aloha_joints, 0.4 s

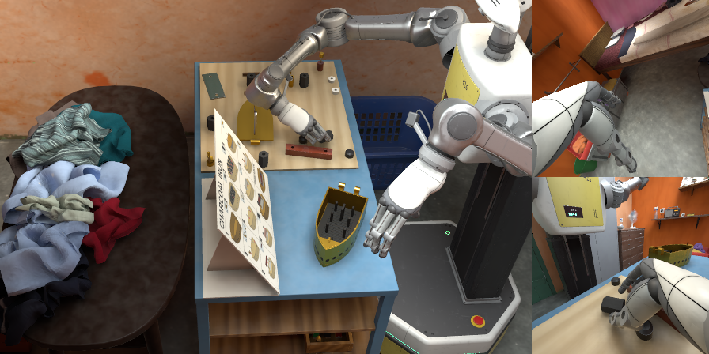R joints 57 45 -59 92 133 -95 -48, 454 -142 37, -65 -11 -75, -40 89 21, 26, tips 14 21 135, 16 80 136, 7 47 80, -11 44 71. L joints 53 117 -24 108 92 -91 56, 460 603 467, 0 0 -100, -77 -64 0, 104, tips 9 10 133, 25 -112 135, 7 -113 135, -11 -113 131. Torso joints 629. Base. Camera 797 1433 1446, -8 -70 -71, -100 8 3
[0.932, 2.041, -0.416, 1.893, 1.599, -1.590, 0.985, 1.00, 0.009, 0.010, 0.133, 0.025, -0.112, 0.135, 0.007, -0.113, 0.135, -0.011, -0.113, 0.131, 1.003, 0.794, -1.022, 1.605, 2.326, -1.661, -0.829, 0.25, 0.014, 0.021, 0.135, 0.016, 0.080, 0.136, 0.007, 0.047, 0.080, -0.011, 0.044, 0.071, 0.629, 0.000, 0.000, 0.000]

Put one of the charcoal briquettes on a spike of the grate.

[0.931, 2.035, -0.412, 1.890, 1.595, -1.595, 0.984, 1.00, 0.009, 0.010, 0.133, 0.025, -0.112, 0.135, 0.007, -0.113, 0.135, -0.011, -0.113, 0.131, 0.992, 0.781, -1.029, 1.587, 2.308, -1.661, -0.847, 0.25, 0.014, 0.021, 0.135, 0.016, 0.080, 0.136, 0.007, 0.047, 0.080, -0.011, 0.044, 0.071, 0.628, 0.000, 0.000, 0.000]
